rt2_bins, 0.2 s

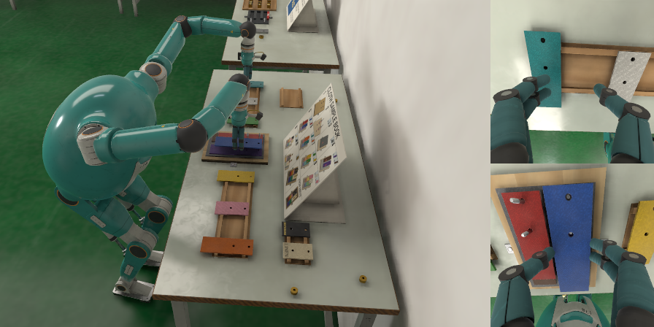R 490 44 912, 0 0 -100, 12 -99 0, 51, tips 0 -35 145, 12 33 146, -12 33 146. L 430 510 910, 0 0 -100, 13 -99 0, 66, tips 0 42 145, 12 -41 147, -12 -41 147. Base. Camera 733 -1142 1813, -14 76 -64, 98 19 1

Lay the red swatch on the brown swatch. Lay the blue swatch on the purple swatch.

0 128 128 128 128 128 128 181 128 128 128 128 128 128 128 128 128 126 148 123 128 128 128 122 128 128 128 128 128 128 128 128 128 128 128 128
